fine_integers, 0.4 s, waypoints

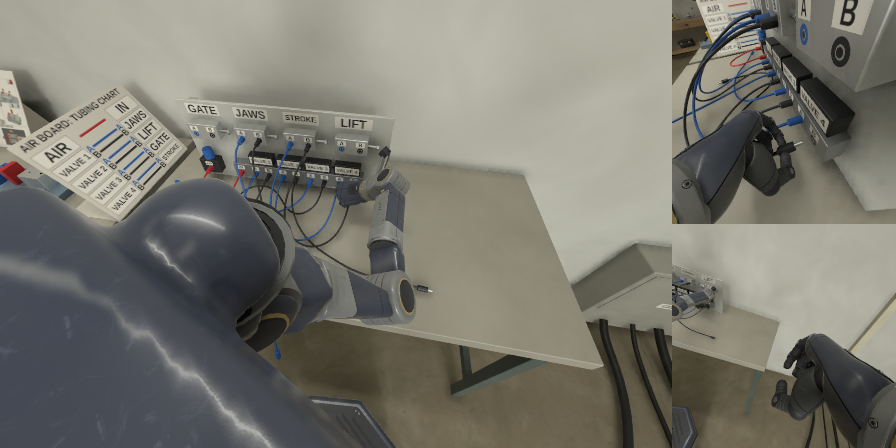R 381 -474 1271, 1 45 -90, 82 51 26, 10, tips 17 29 106, 18 64 108, 6 44 74, -10 40 66, -21 39 59. L 528 512 902, 37 31 -87, 63 -77 0, 2, tips 18 -34 106, 19 -58 108, 7 -45 63, -10 -43 56, -22 -42 51. Base. Head 50 50. Camera 83 57 1516, 41 49 -77, 77 -64 0
38100,-47441,127079,-13312,-25457,-6035,959,1723,2935,10646,1766,6410,10807,643,4377,7380,-977,4011,6633,-2110,3897,5926,52834,51180,90222,-27196,-9675,-7027,230,1831,-3403,10605,1945,-5781,10774,677,-4485,6280,-1021,-4292,5554,-2190,-4205,5075,0,0,0,8722,8716

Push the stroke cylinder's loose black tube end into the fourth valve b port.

38086,-47446,127078,-13310,-25457,-6042,940,1724,3007,10588,1763,6403,10807,638,4405,7379,-983,4015,6640,-2152,3968,5860,53786,52248,89247,-27198,-9677,-7024,0,1952,-4338,10159,2043,-4940,10304,679,-4483,6289,-1040,-4317,5513,-2150,-4203,5082,9,11,-4,8699,8716
